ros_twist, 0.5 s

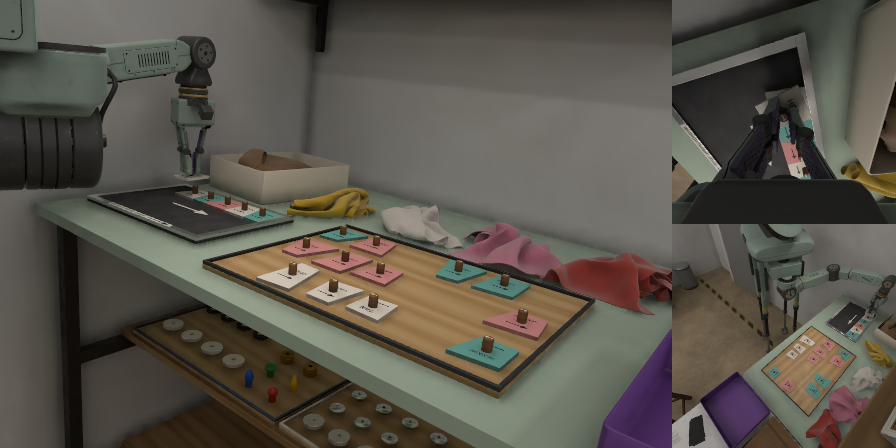R 503 565 78, 0 -2 -100, 98 19 0, 11. Base. Camera 248 -711 319, 43 86 -26, 90 -42 9

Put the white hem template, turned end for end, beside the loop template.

twist: {linear: {x: -0.027, y: 0.069, z: -0.051}, angular: {x: 0.01, y: 0.00, z: -0.32}}
gripper: {position: 0.007}
cmd_vel: {linear: {x: 0.000, y: 0.000}, angular: {z: 0.000}}
